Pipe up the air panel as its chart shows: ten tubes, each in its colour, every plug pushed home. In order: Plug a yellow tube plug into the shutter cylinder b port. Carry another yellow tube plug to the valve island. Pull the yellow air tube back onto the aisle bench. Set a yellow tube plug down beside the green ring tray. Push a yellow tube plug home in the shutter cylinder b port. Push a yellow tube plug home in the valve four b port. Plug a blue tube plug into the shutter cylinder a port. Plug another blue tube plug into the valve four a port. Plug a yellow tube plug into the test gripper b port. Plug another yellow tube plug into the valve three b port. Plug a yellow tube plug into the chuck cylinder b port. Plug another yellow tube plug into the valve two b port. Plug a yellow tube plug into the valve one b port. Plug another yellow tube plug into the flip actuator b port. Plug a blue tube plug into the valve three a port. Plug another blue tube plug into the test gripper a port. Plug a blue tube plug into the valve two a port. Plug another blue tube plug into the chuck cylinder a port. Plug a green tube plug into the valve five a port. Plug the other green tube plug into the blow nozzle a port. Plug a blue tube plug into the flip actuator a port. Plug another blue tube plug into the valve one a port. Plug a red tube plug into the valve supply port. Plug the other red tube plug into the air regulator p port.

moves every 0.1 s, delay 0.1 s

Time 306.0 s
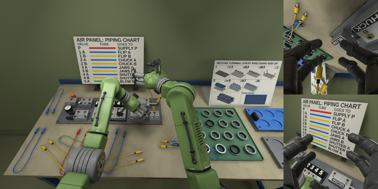C546 R501596379448519583585501553060t519462647i518538647m482538646r482462647e548617257 L502658364558581503450533580030t518523647i518477646m482477646r482523646e458621287 E500546

hold
hold
hold
hold
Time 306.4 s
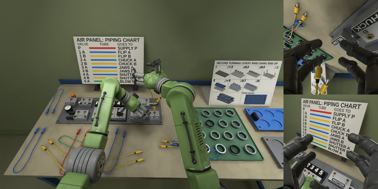C546 R501596379448519583585501553060t519462647i518538647m482538646r482462647e548617257 L502658364558581503450533580030t518523647i518477646m482477646r482523646e458621287 E500546

hold
L500496498501501500500
L500493496502501499500
L501489495503501498500
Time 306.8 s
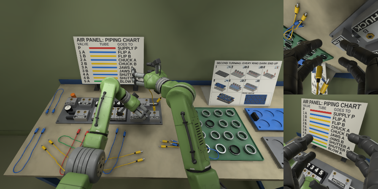C546 R501596379448519583585501553060t519462647i518538647m482538646r482462647e548617257 L502657364558581503451532581030t518523647i518477646m482477646r482523646e458621287 E500546

L502487494503500498500
Rm500500501 L504486495503500498500
L506488496502501498500t500497500i500502500m500502500r500498500
L509492499t500496499i500505499m500505499r500495499
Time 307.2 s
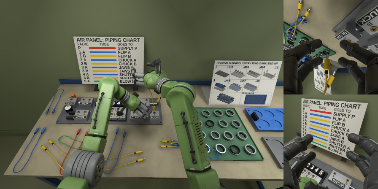C546 R501596379448519583585501553060t519462647i518538647m482538647r482462647e548617257 L503652362560579506452530583030t518523647i518477646m482477646r482523646e458621285 E500546

L511496501t500488496i500516495m500516495r500483495
L512499503501500500500t500499500i500502500m500502500r500498500
L512500505t500493498i500510497m500510497r500490497
Rm500500499 L510500505t500505502i500493503m500493503r500507503
